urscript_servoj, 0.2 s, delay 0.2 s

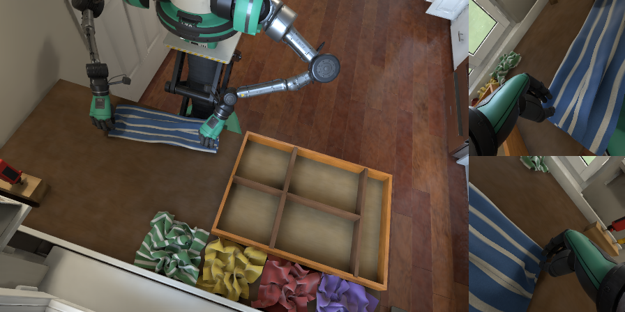R joints -6 58 -18 123 32 -51 24, 398 -241 770, -2 -1 -100, 95 31 -2, 11, tips 15 33 125, 21 59 126, 4 60 125, -13 60 121, -28 63 109. L joints 38 70 -78 134 14 -50 58, 332 148 771, -1 1 -100, -90 44 1, 15, tips 15 -29 125, 21 -60 126, 4 -59 126, -13 -60 122, -28 -63 109. Torso joints 265. Base. Camera 901 366 1764, -47 -8 -88, -30 95 7
servoj([-0.0969, 1.0062, -0.3203, 2.1406, 0.5638, -0.8926, 0.4261]) # right
rq_move(225) # right
set_thumb([0.015, 0.033, 0.125]) # right
set_index([0.021, 0.059, 0.126]) # right
set_middle([0.004, 0.060, 0.125]) # right
set_ring([-0.013, 0.060, 0.121]) # right
set_little([-0.028, 0.063, 0.109]) # right
servoj([0.6597, 1.2189, -1.3587, 2.3310, 0.2417, -0.8684, 1.0139]) # left
rq_move(214) # left
set_thumb([0.015, -0.029, 0.125]) # left
set_index([0.021, -0.060, 0.126]) # left
set_middle([0.004, -0.059, 0.126]) # left
set_ring([-0.013, -0.060, 0.122]) # left
set_little([-0.028, -0.063, 0.109]) # left
set_torso([0.265])
set_base([0.000, 0.000, 0.0000])

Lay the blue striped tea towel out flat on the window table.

servoj([-0.0807, 1.0180, -0.3342, 2.1326, 0.6055, -0.8773, 0.3855]) # right
rq_move(237) # right
set_thumb([0.015, 0.036, 0.124]) # right
set_index([0.021, 0.057, 0.125]) # right
set_middle([0.004, 0.058, 0.125]) # right
set_ring([-0.013, 0.060, 0.122]) # right
set_little([-0.028, 0.061, 0.109]) # right
servoj([0.6856, 1.2244, -1.3678, 2.3142, 0.3067, -0.8154, 0.9175]) # left
rq_move(238) # left
set_thumb([0.016, -0.039, 0.123]) # left
set_index([0.021, -0.056, 0.124]) # left
set_middle([0.004, -0.059, 0.125]) # left
set_ring([-0.013, -0.059, 0.122]) # left
set_little([-0.028, -0.060, 0.109]) # left
